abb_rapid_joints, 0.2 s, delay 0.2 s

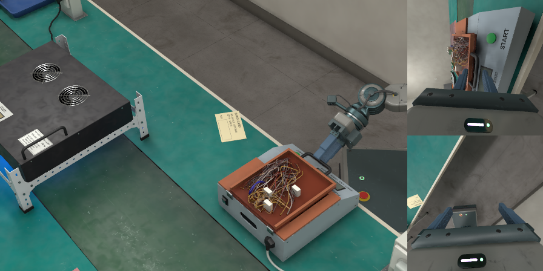R joints 48 0 67 0 -115 0, 725 -239 324, 0 0 -100, 0 -100 0, 110. L joints -27 14 108 -49 -50 -11, 387 448 119, 62 63 -47, -33 -33 -88, 34. Torso joints 918. Camera 488 1674 1394, 12 -71 -70, -99 -11 -6
T_ROB_R: MoveAbsJ [48.0,0.0,67.3,-0.1,-115.3,0.0], vmax, fine, tool0;
T_ROB_R: g_MoveTo 110.0;
T_ROB_L: MoveAbsJ [-27.5,14.3,108.4,-48.8,-49.9,-11.1], vmax, fine, tool0;
T_ROB_L: g_MoveTo 33.6;
Set_torso [918.3];

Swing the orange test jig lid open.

T_ROB_R: MoveAbsJ [48.0,0.0,67.4,-0.1,-115.3,0.0], vmax, fine, tool0;
T_ROB_L: MoveAbsJ [-26.3,15.2,106.7,-48.1,-49.6,-10.6], vmax, fine, tool0;
T_ROB_L: g_MoveTo 8.6;
